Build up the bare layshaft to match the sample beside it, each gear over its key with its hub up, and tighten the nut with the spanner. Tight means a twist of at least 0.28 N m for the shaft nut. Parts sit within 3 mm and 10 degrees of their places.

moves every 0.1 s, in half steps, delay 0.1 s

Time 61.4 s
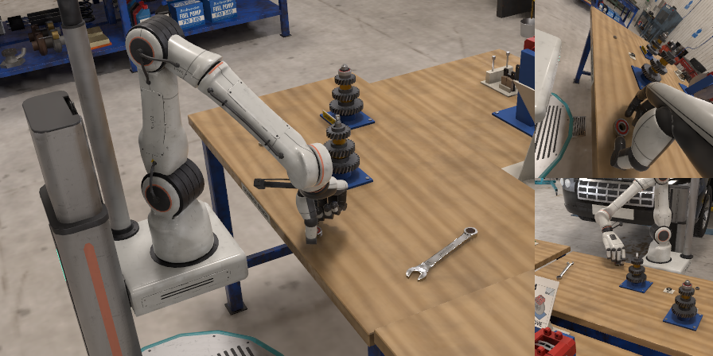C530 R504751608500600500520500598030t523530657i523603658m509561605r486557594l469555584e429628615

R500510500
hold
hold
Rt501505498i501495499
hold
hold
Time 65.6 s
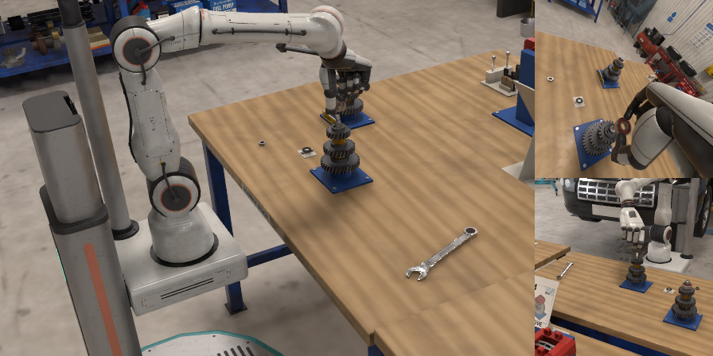C530 R527702673500600499544501590019t524537655i524592656m509564589r485560580l469560573e417628617

hold
R499500498
hold
hold
R500518500
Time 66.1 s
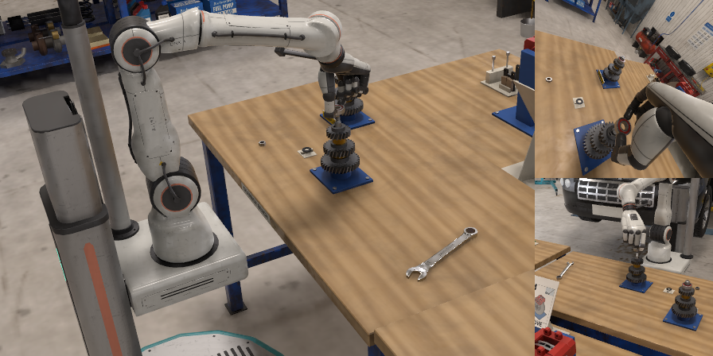C530 R527705674500600499544501590019t524537655i524592656m509564589r485560580l469560573e417628616

R500536500
R500538497
R499528498
R499520498502500499500
R499516498
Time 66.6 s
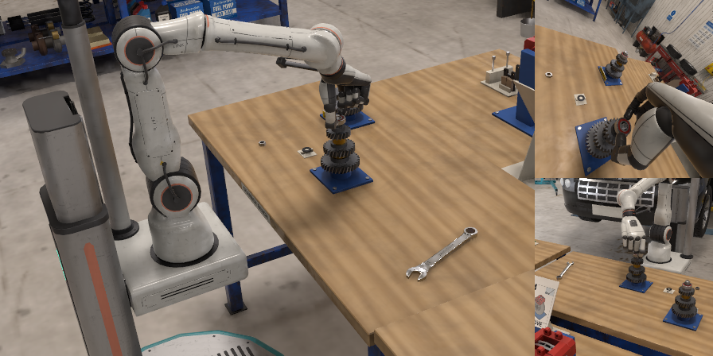C530 R527713674500600499544501590019t524537655i524592656m509564589r485560580l469560573e419628617

R499508498
hold
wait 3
Rt500504499i501497499
Rt500500499i500499500
R500500500t500499500i500501500
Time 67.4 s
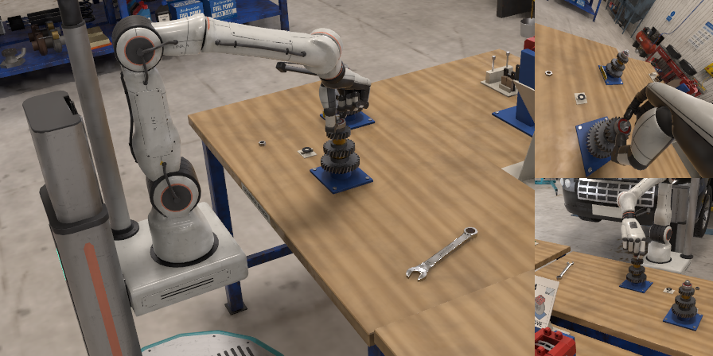C530 R527714673500600500544500590020t524537655i524592656m509564589r485560580l469560573e419628617

Rt500498500i500502500
Rt500498500
R499498498t500497500i500503500
Rt499494504i499508502m500499506r500500504l501497503
Rt499496502m500499508r500498505l500498504
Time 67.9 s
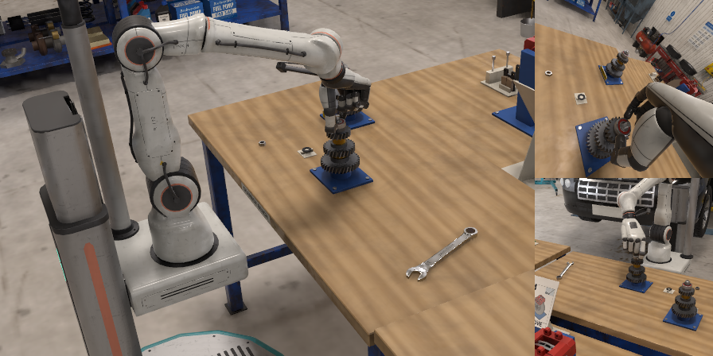C530 R527714674500600500544500590024t524534655i524595657m509564589r485560580l469560573e419628617

Ri499504501m500500508r501496506l501497508
Rt500501499i499501500m500500508r500498508l500499505
R499494498m500499507
R499484498m500499505r500501505l500500502
R499468498l501499504
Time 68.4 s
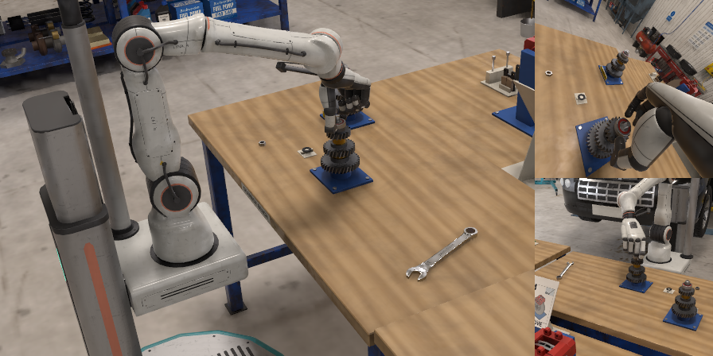C530 R527714674500600500544500590030t523530657i523602658m509563603r486557591l469556580e418628617

R500450500m500500501r500500502
R490452519500488500500m500500501
R469476553498468501500
R453508580498452501500
R445526596500442500500
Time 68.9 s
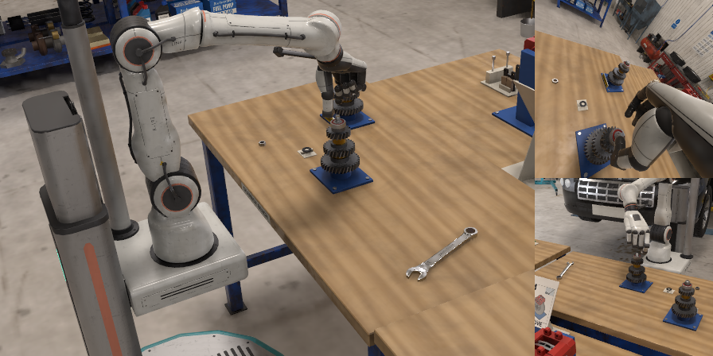C530 R524705679501600500534500594030t523531657i523602658m509562605r486557594l470555584e419628617

R445548596501442502500
R450570586503446503500
R458590571503454503500
R466602556504466502500
R473602545504476502500
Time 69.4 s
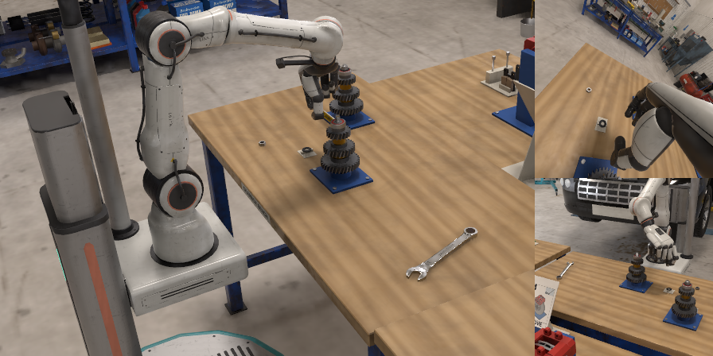C530 R511720703501600498484502599030t523531657i523602658m509562606r486557594l470555584e433628623

R478592533503480500500
R486570520503486500500
R492548509
R497528503503498500500
R499510498
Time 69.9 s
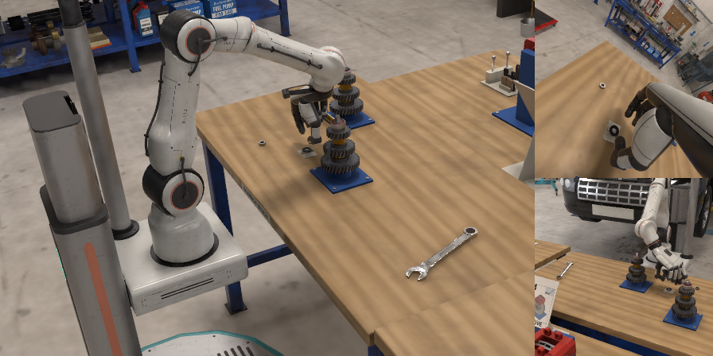C530 R506742712500600499468501595030t523531657i523602658m509562606r486557594l470555584e444631632

hold
hold
hold
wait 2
R499498496
hold
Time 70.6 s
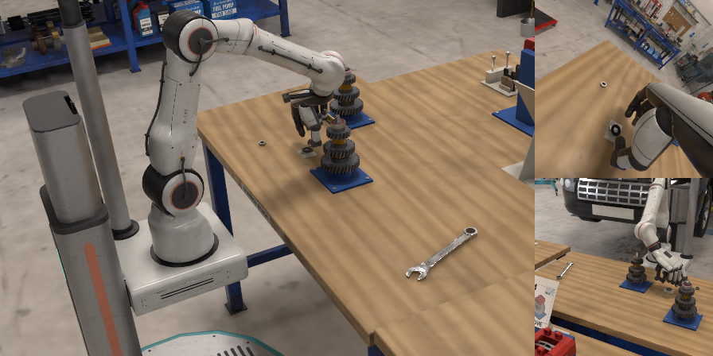C530 R506743712500600500468500595030t523531657i523602658m509562606r486557594l470555584e445631632

hold
hold
R498512501t501505498i501495498
R498524501
R498528501
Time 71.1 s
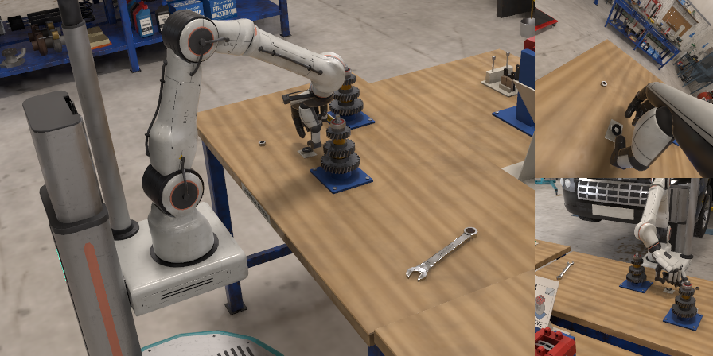C530 R506745712500600500468500595026t523533656i523599657m509562606r486557594l470555584e445631632

R500522500i500497500
R499518498t500502500
R499514498t500502499i500498499m500500499
Rt500505499i500496499m500500497r500501497l500501498
Rt500501500i500499500m500500501r500500501l500500501
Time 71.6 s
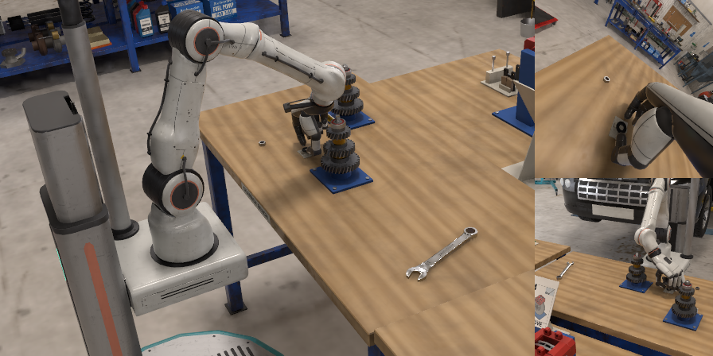C530 R506751712500600500468500595020t524537654i524595656m509562605r486557593l470555584e448633634

Ri500501501m500500501r500500501l500500501
Ri500502500m500500502
Rt500502500i500497500
Rt501505500i501495500
hold
Rt500503500i500495500
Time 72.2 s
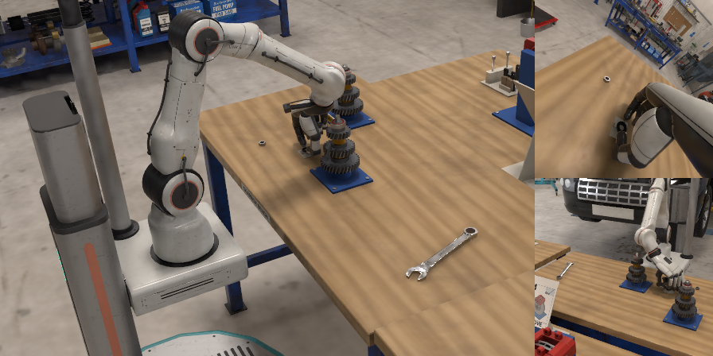C530 R506751712500600500468500595014t524541654i525592657m509562606r486557594l469555585e448633634

Ri500495500
Rt500501500i500495500
Rt500502500i501495500
Rt500504500i501494500
Rt500499500i500499499
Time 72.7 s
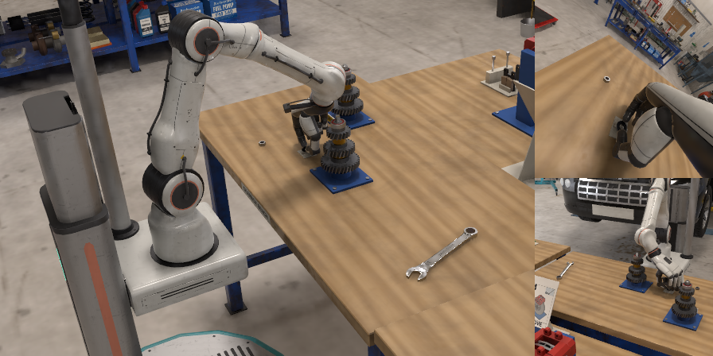C530 R506751712500600500468500595008t524544655i525585657m509562606r486557594l469555585e448632634

Rt500502499i500497498m500500498r500500498l501500499
Rt501503498m500499495r500500496l501501496
Rt501504498r500500496
Rt501505498i501496498m500500495r500500496l501501496
Rm500500495r500500496l501501497
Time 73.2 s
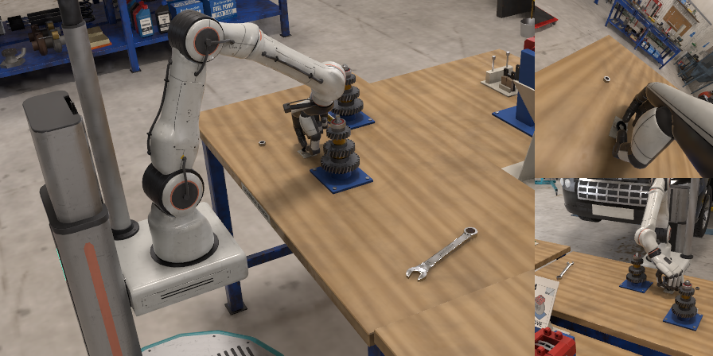C530 R506751712500600500468500595008t524544655i525585657m509561601r486557590l470556581e448633634

Rm500500496r500501496l500501497
Rm500500496r500501496l500500497
Rm500501496r500501496l500501497
hold
R499492498m500502498r499502498l500501498
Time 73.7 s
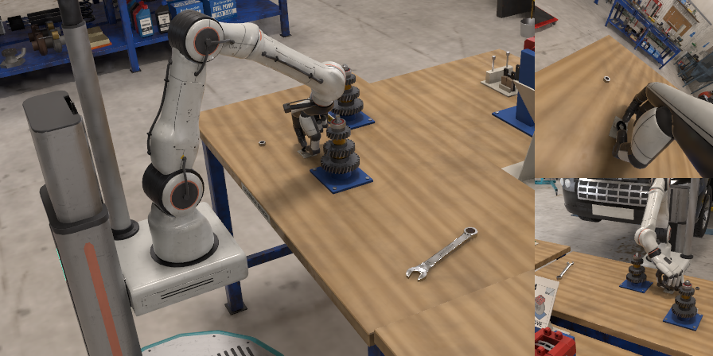C530 R506751712500600500468500595008t524544655i525585657m509562593r486558583l470558576e448632634

R499486498
R499482498
R500480497
R500476497
R499476498
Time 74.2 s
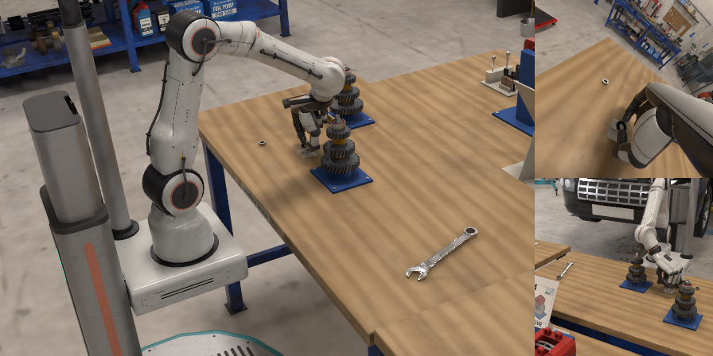C530 R506747712500600500468500595009t524544655i525585657m509563592r486560582l469558574e446632633

R499484498
hold
hold
hold
R502482493500502500500
R505464488500508500500
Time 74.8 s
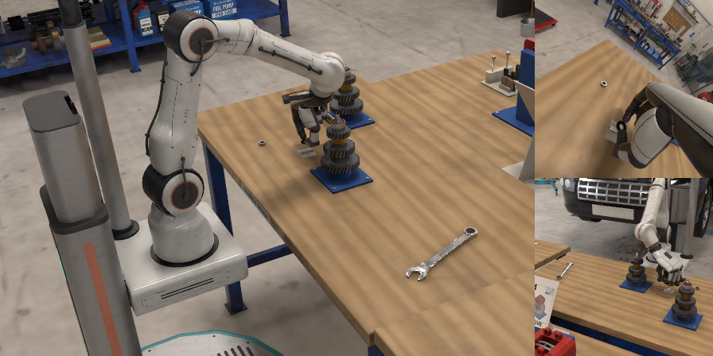C530 R506744712500600500468500595009t524544655i525585657m509563592r486560582l469558574e445631632

R510448475500516500500
R518442463500522500500
R525432452500528500500
R531422444500536500500
R536418434500542500500
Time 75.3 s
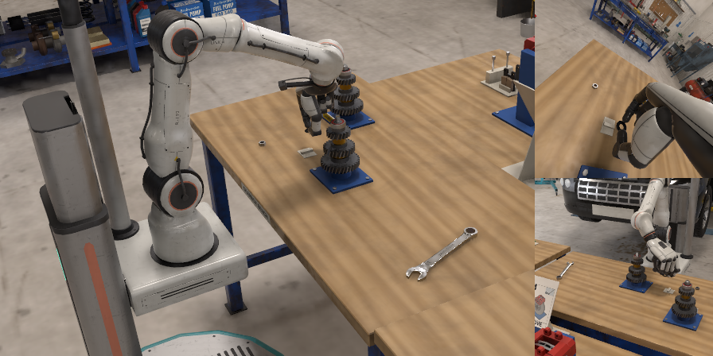C530 R510731704500600500484500599009t524544655i525585657m509563592r486560582l469558574e436629625

R539418429497544500500
R540420428497544500500
R540422428497546500500
R536434432497544500500
R534448439497540500500
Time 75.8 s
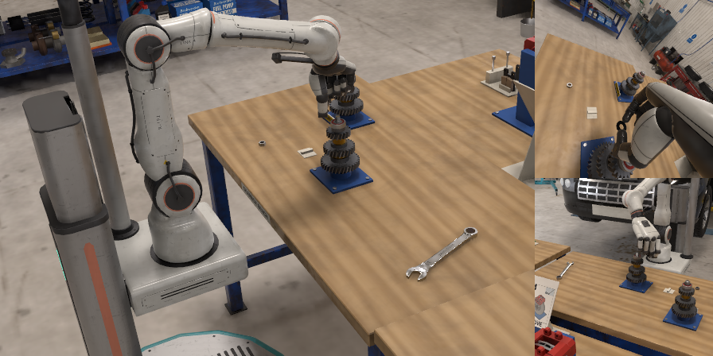C530 R520709685500600501526499597009t524544655i525585657m509563592r486560582l469558574e421628617

R528474449497532500500
R523500459497526500500
R513520475497516500500
R505524490
R502516499
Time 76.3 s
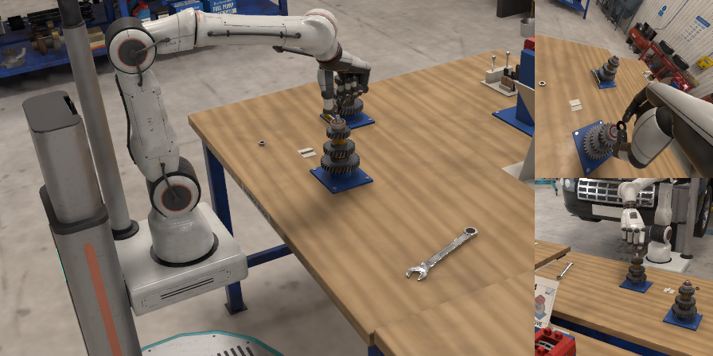C530 R527704673499600501552500585009t524544655i525585657m509563592r486560582l469558574e415628616

hold
hold
R499498498500500497500
hold
R499500498
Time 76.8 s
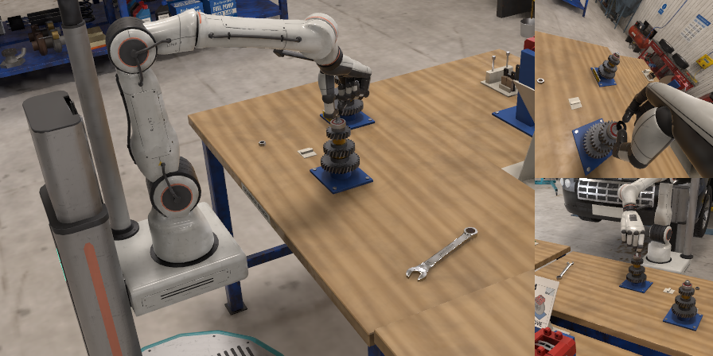C530 R527706673500600500552500585009t524544655i525585657m509563592r486560582l469558574e415628616

hold
R500506500
R498512501
R498512501
R500510500
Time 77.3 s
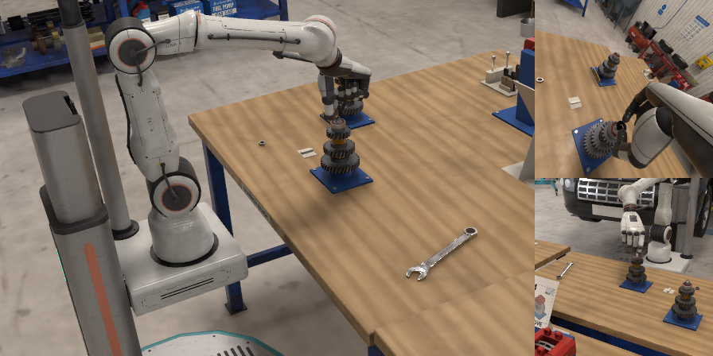C530 R527707673501600500552500585009t524544655i525585657m509563592r486560582l469558574e415628616

R502512499
R499514498
R499518498
R499520498
R497518500
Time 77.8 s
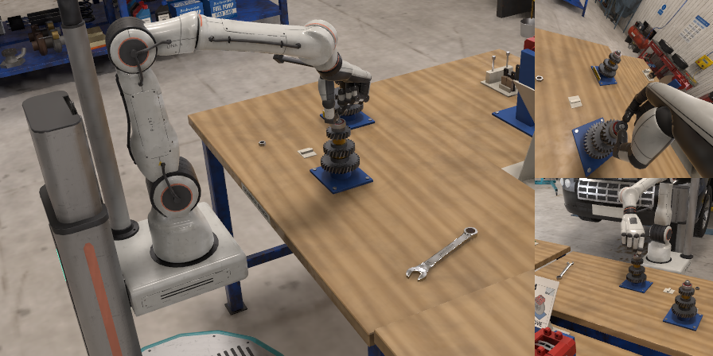C530 R527710673501600500552500585009t524544654i526584656m509563592r486560582l469558574e416628616

R500504500500500500500t500502500i500498500m500500499r500501499
hold
Rt500502500i500498500
R499498498t500503500i500498500
Ri500498500
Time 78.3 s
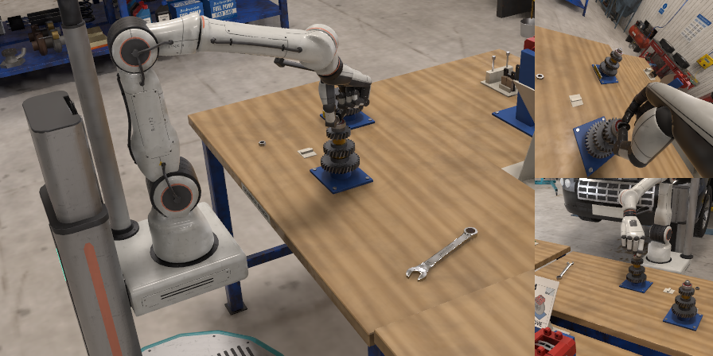C530 R527712673500600500552500585003t525548654i526580655m509563591r486560582l469558574e416628616

Rt500503499i500497499
Rt500504499
hold
hold
Rt501503499
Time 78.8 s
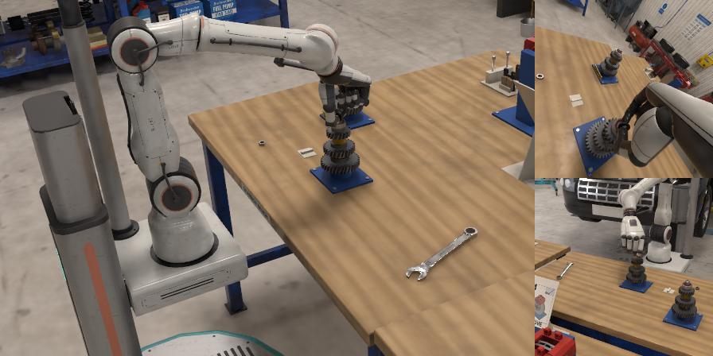C530 R527712673500600500552500585001t524549654i526580656m509563591r486560582l469558574e416628616

Rt500502500i500498500
Rt500501500i500499500
Rt500499500i500501500
R500500500t500498500i500502500
Rt500498500i500502500
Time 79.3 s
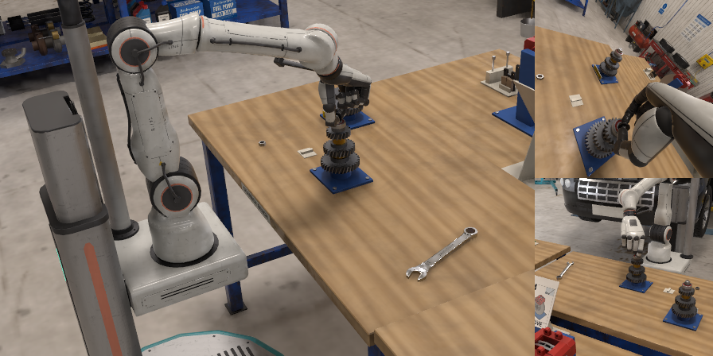C530 R527712673500600500552500585002t524548655i526580656m509563591r486560582l469558574e416628616

Rt500497500i499503500
Rt500494500i499508500m500499504r500499502l500499502
Rt499489502i498513500m500499508r500500505l500500504
Rt499488501i498514500m500499510r500500506l500500505
Rm500500508r500500505l500500504
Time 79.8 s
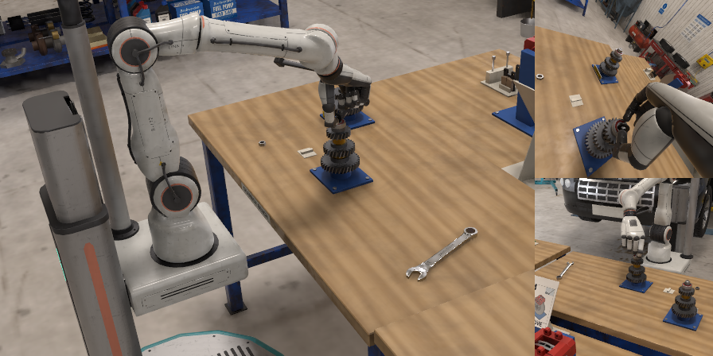C530 R527712673500600500552500585014t524541655i525590656m509562595r486560584l469558576e416628616

Rt500497499m500500505
Rm500500503r500500503l500500502
Ri500501500r500500503l500500502
Rm500500501r500499502
Rt500501500r500499502l501499501
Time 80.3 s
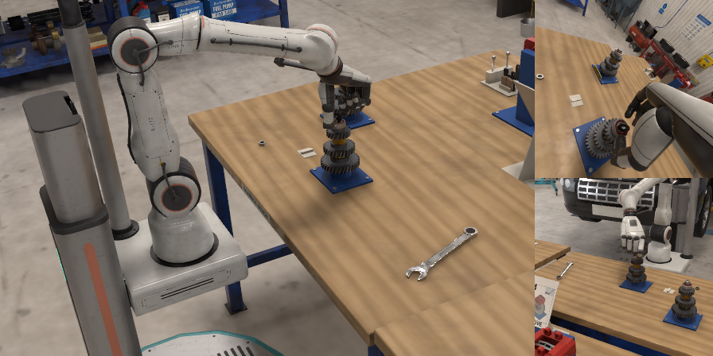C530 R527712673500600500552500585026t523533655i524599656m509562605r486560591l469558581e416628616

Rr500499501l501499501
Rr500499501
Rr500499501l500499501
Rr500499501
Rl501499501
Rl501499501
R499496498
R497490497500504500500
R498484494500510500500
R498486494500516500500
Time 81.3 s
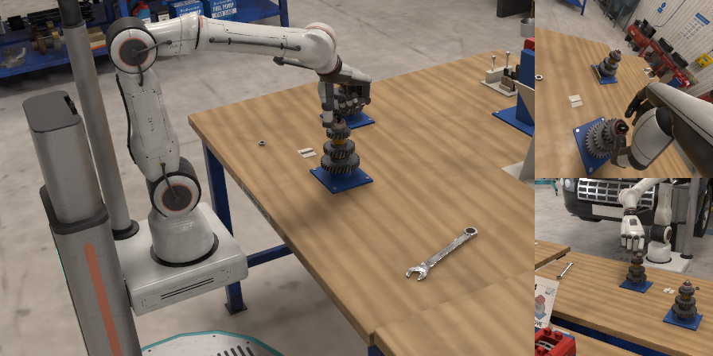C530 R527711673500600500554500584026t523534655i524600656m509562605r486557594l470555584e415628616

R496490495500522500500
R496492495500526500500
R496494495502530499500
R496498495503534497500
R497498497507534496500
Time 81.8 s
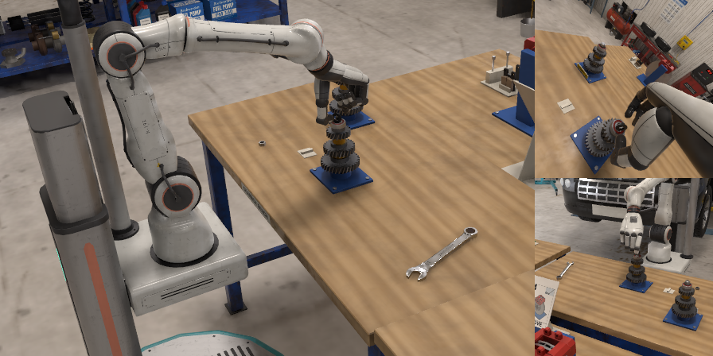C530 R526709672500600501573499569026t523534655i524600656m509562605r486557594l470555584e409629614

R497498497512534495500
R499498496514532495500
R500498497514532495500
R499500498513532497500
R497500497514532498500
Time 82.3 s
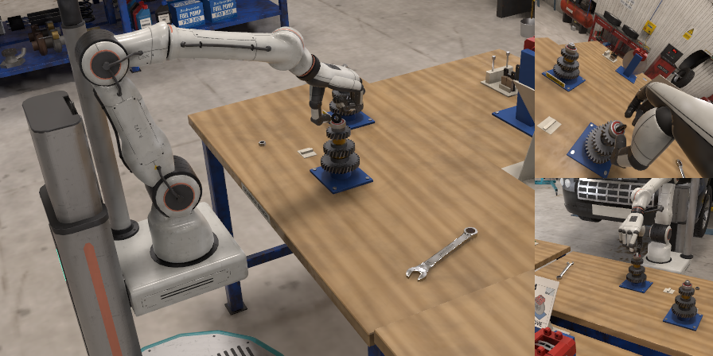C530 R526708672505599512591490541026t523534655i524600656m509562605r486557594l470555584e400631609

R497500497514532498500
R499500498516530500500
R500500497517532501500
R500500497517532501500
R499500498517532501500
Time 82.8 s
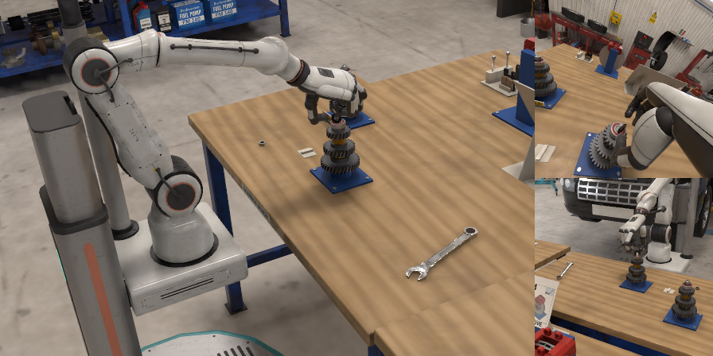C530 R526708672511596525598486510026t523534655i524600656m509562605r486557594l470555584e395633605

R499500498517532501500
R500500497517530504500
R499502498518530505500
R499504498518530505500
R499506498518528505500
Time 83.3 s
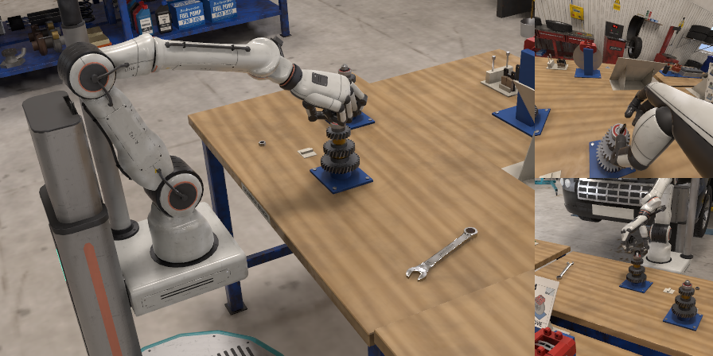C530 R526709672518591537597490479026t523534655i524600656m509562605r486557594l470555584e393634601

R500508497517526507500
R500506500514522507500
R500506500512516505500
R499508498508512503500
R500508497504508502500
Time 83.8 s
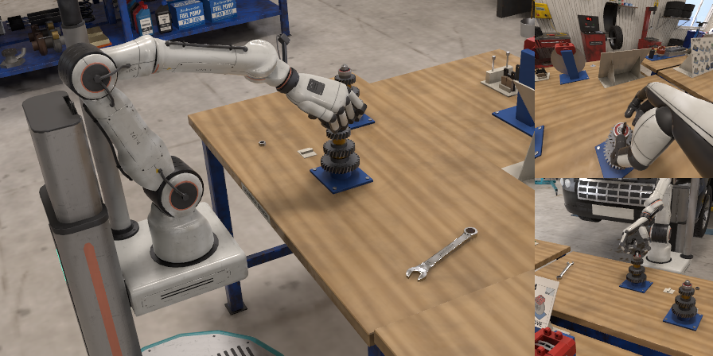C530 R526710672522586546591499458026t523534655i524600656m509562605r486557594l470555584e394634600

hold
hold
R497502500t501502500i500499500
R496504501t501505500i501495500
hold
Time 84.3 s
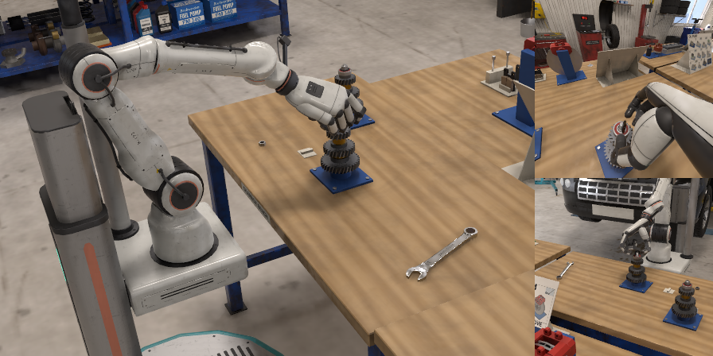C530 R525711672523586546590500456024t524535655i524599656m509562605r486557594l470555584e395634600

Rt500500499i499500500
Rt500502499i500499499m500500498r500500498l500501498
Rt499500500i500498500m500500501r500500501l500500501
Ri500499500m500500501r500500501l500500501
R500500500t500502500i500497500m500500498r500500498l500500498
Rt501500500i500499500m499500500r500500499l501500500
Rt501501500m500500501r500500501l500500501
Rt500504500i500496500m500500502
Rt500504500
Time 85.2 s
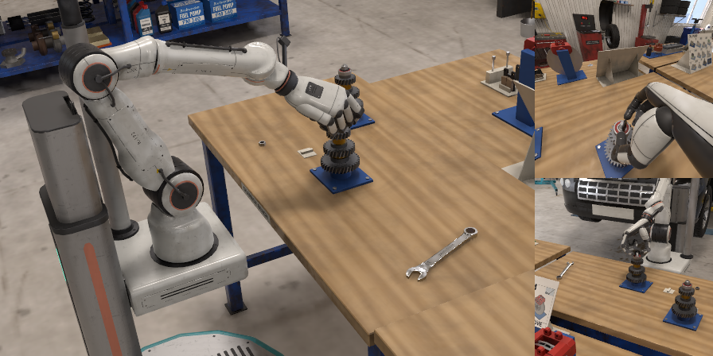C530 R525712673523586546590500456017t524539654i524594656m509562605r486557594l470555584e395634600

Rt500504500i500496500
Ri500496500
Rt500502500i500496500
Rt500498500i500500501
Rt500500499i500499499m500500499r500500498l501500499
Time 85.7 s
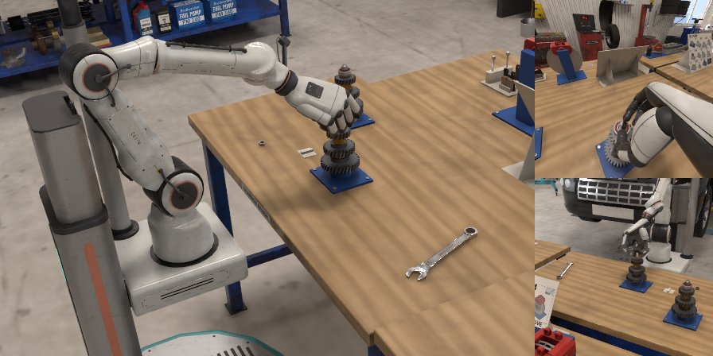C530 R525712673523586546590500456010t524544655i525588657m509562605r486557594l469556585e395634600

Rt500502498i500497498m500500495r500500496l501501496
Rr500500496
Rt501503499i501496499m500500495r500500496l501501496
Rm500500496r500500496l500501497
Rm500500496r500500496l500501497
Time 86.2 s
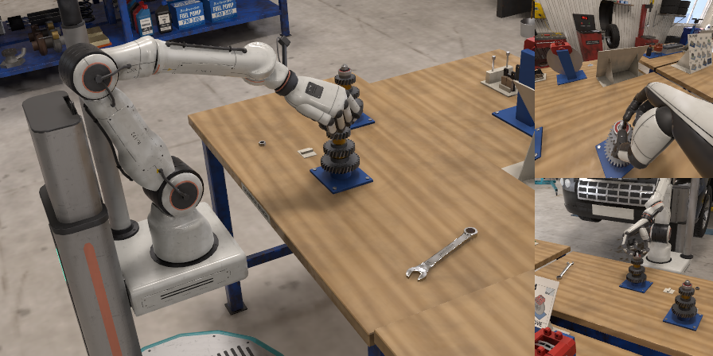C530 R525712673523586546590500456009t525544654i525587656m509562599r486557589l470557580e395634600

Rt500504499m500500496r500501496l500501497
Rm500500496r500501496l500501497
Rm500501496l500501497
R500498500r499501497
R499494498497500503500
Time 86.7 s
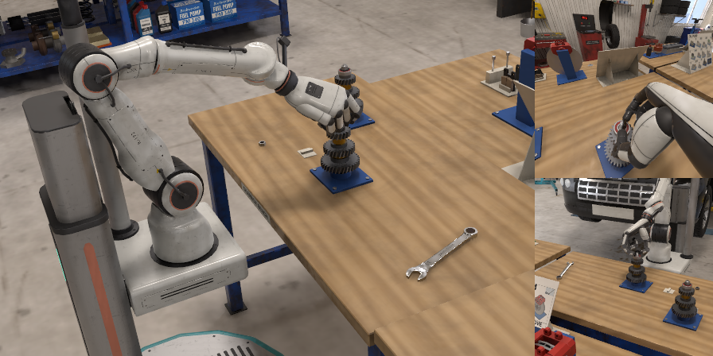C530 R525712673523586546590500456009t524544654i525587656m509562592r486558583l469559575e395634600

R499490498493500504500r500502499
R500492500488500505500
R501496502487500506500
R501496502484500506500
R501496502480500507500
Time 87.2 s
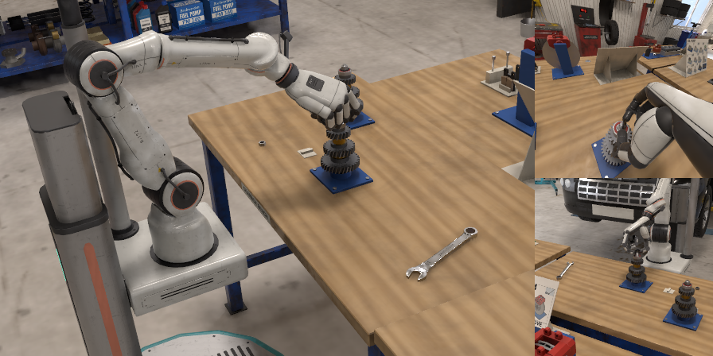C530 R525710672519590538590500456010t524544654i525587656m509563592r486560582l469559574e397633600

R501498502475498511500
R503498503474498512500
R503498503472500511500
R501498504472500511500
R501498504471500512500
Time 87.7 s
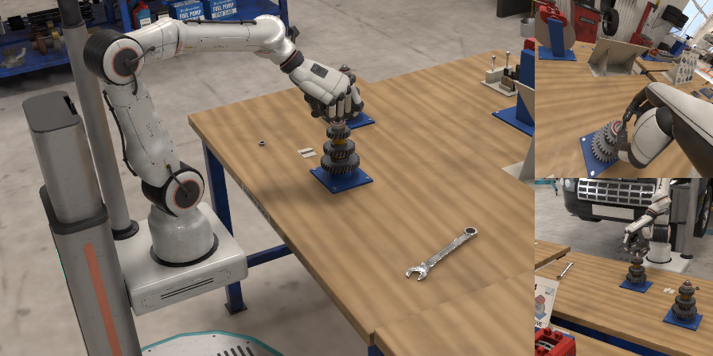C530 R525710672510598515590498457010t524544654i525587656m509563592r486560582l469559574e408630605

R503498503471500512500
R503498503474500510500
R503500503478500508500
R501500502481498509500
R501500502485498508500
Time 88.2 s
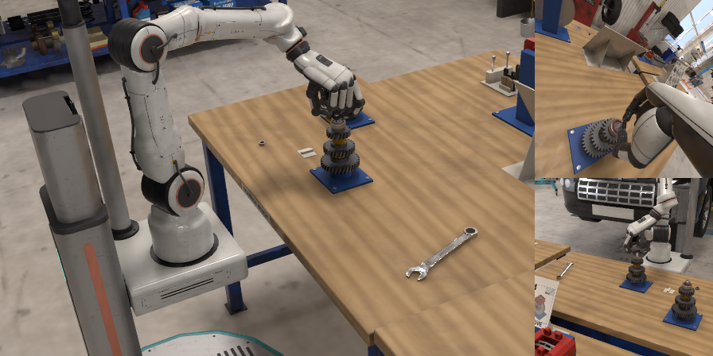C530 R525709671500600491590496457010t524544654i525587656m509563592r486560582l469559574e419628614

R500498500490500504500
R502498499491500502500
hold
hold
hold
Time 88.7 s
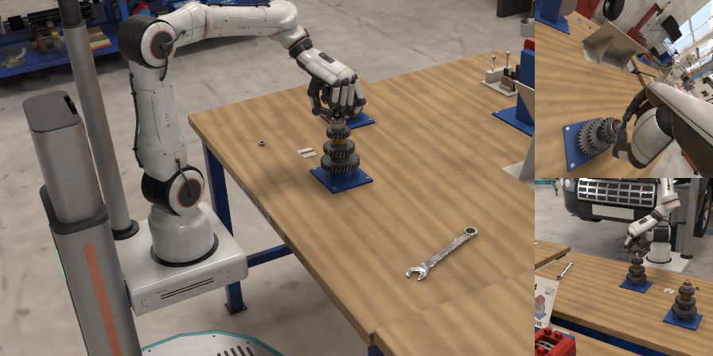C530 R525709671497599483591496458009t524544654i525587656m509563592r486560582l469559574e424628618

R499500498497500503500
R499500498493500504500
R500500500488500505500
R500500500484500506500
R501500502480500507500
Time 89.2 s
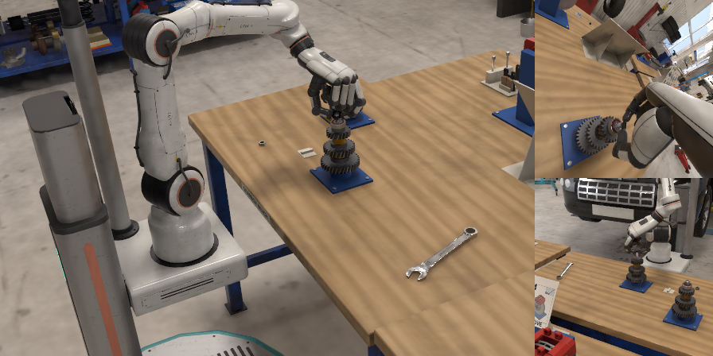C530 R525709671494597477591496458009t524544654i525587656m509563592r486560582l469559574e426628621

R501500502478500508500
R501500502477500510500
R500500500477500510500
R501500502479500510500
R500500500481500509500
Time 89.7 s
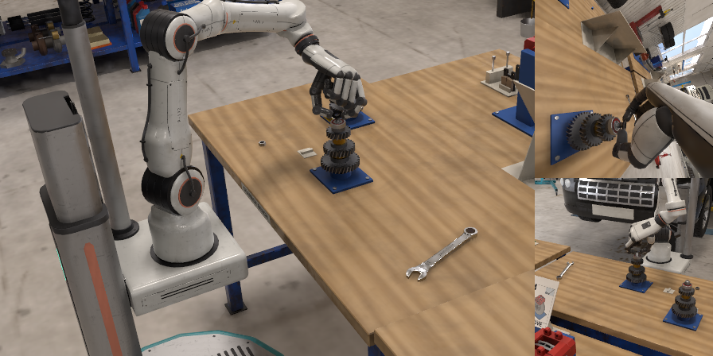C530 R524709671486589457591495459009t524544654i525587656m509563592r486560582l469559574e434629630

R500500500484500506500
R500500500488500505500
R500500500493500504500
R499500498494500502500
R499498496496500501500
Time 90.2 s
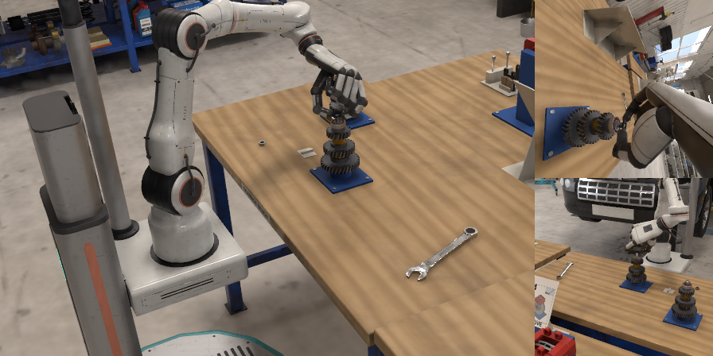C530 R524709671482583447591494460009t524544654i525587656m509563592r486560582l469559574e439631636

R500498497
hold
hold
R499500498498500501500
R499500498494500502500
R499500498491500502500
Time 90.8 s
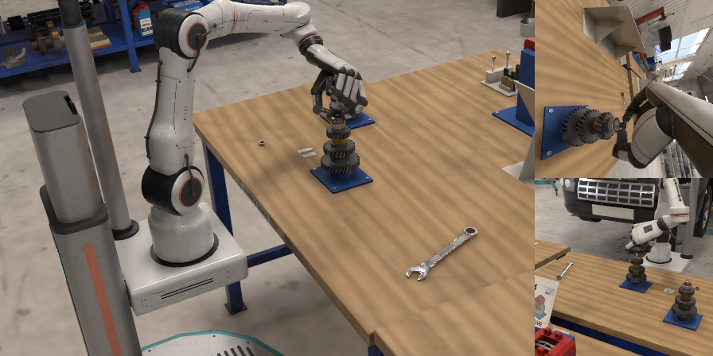C530 R524709670481582446591494460009t524544654i525587656m509563592r486560582l469559574e439631638

R500498500490500504500
R500500500488500505500
R502502499488500505500
R500502500491500505500
R499502498493500504500
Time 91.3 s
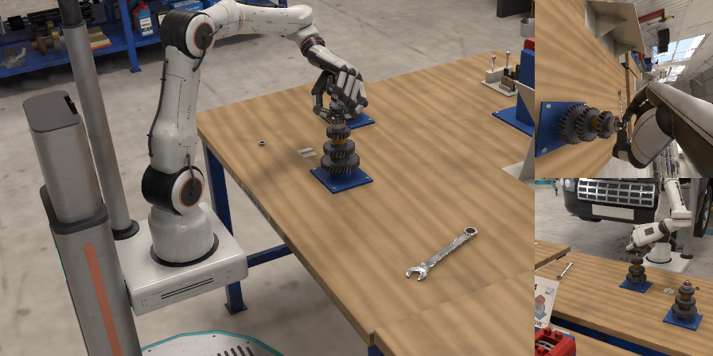C530 R525708671479576438592494460009t524544654i525587656m509563592r486560582l469559574e443633642

R500502497494500502500
R500504497
R500504497
hold
hold
